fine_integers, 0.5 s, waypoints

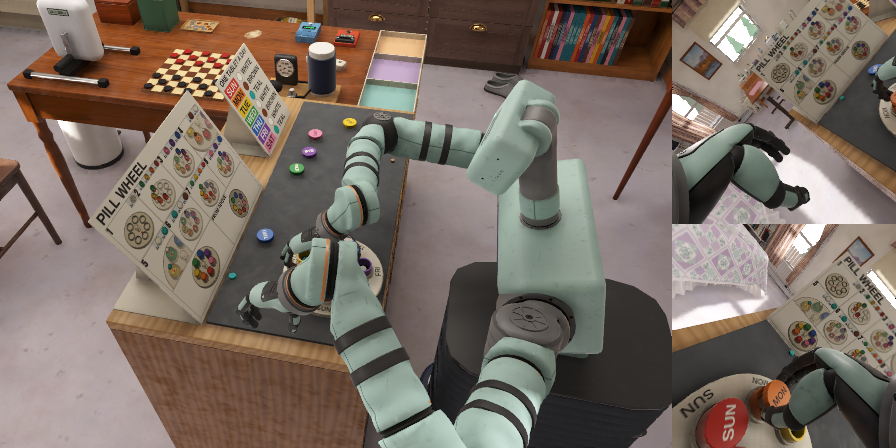R 526 79 70, 0 0 -100, 99 13 0, 33, tips 13 16 104, 18 61 105, 3 63 105. L 510 300 209, 0 0 -100, -100 7 0, 45, tips 13 -11 105, 18 -69 106, 3 -68 105. Camera 325 713 881, 15 -68 -72, -98 -22 1
52575,7945,7022,20649,23621,34,3346,1261,1578,10450,1782,6109,10513,344,6260,10524,50990,30025,20910,21370,-22941,2,4527,1256,-1057,10475,1823,-6854,10563,316,-6834,10518

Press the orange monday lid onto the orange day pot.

52507,8043,6910,20651,23639,78,1820,1363,2964,10241,1698,5355,10396,354,5673,10416,50995,30038,20902,21373,-22947,-9,4563,1273,-993,10472,1819,-6870,10564,315,-6866,10597
